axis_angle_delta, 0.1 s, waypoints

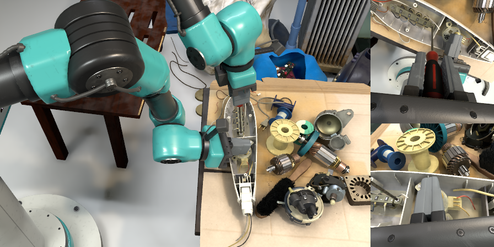R 734 34 59, 96 14 -24, 15 -99 2, 0. L 715 93 184, 15 0 -99, 21 -98 3, 21. Camera 579 -505 807, 1 64 -77, 100 -2 0

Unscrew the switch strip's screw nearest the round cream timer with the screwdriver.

right position: -0.1 0.0 -0.8; rotation: -0.32 0.95 0.06 1.6
left position: 0.1 0.0 -0.1; rotation: -0.26 -0.12 0.96 4.0; gripper: 0.0
